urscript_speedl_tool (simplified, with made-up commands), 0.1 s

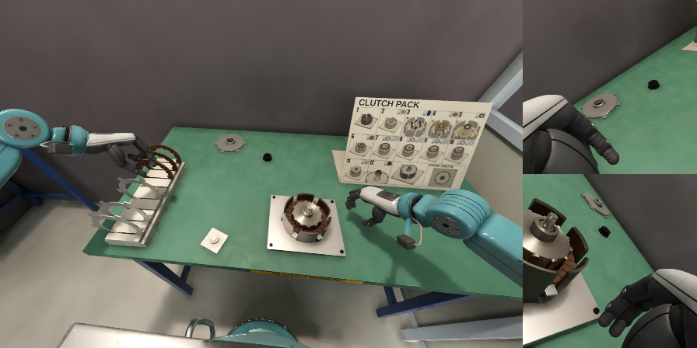R 283 479 283, -5 99 11, -43 -12 89, 40, tips 15 19 124, 23 74 125, 7 74 125. L -315 366 360, 38 92 -11, -39 5 -92, 10, tips 15 -29 125, 15 -66 126, 6 -43 74. Base. Camera 546, 0 74 68, 100 0 0

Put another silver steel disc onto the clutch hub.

right: speedl(in_tool([0.000, 0.000, 0.000, 0.00, 0.00, 0.00]), a=5)
right: rq_move(148)
right: set_thumb([0.000, 0.000, 0.000])
right: set_index([0.000, 0.000, 0.000])
right: set_middle([0.000, 0.000, 0.000])
left: speedl(in_tool([-0.221, 0.078, -0.063, 0.21, 0.20, -0.64]), a=5)
left: rq_move(227)
left: set_thumb([0.000, 0.000, 0.000])
left: set_index([0.000, 0.000, 0.000])
left: set_middle([0.000, 0.000, 0.000])
set_base([0.000, 0.000, 0.00])
